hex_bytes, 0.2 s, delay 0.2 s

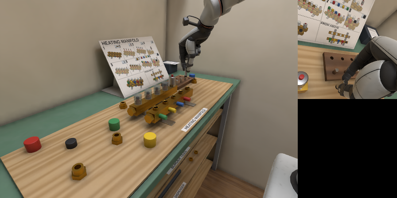R 181 185 788, 0 100 1, -31 -1 95, 0, tips 21 53 176, 23 81 178, 10 63 89, -15 60 80, -31 59 73. Base. Camera 321, -1 41 91, 100 2 0

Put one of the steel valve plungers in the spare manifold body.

94E63A80480A7FC7E8FFF800800800800800800800800800800800800800800800800800800
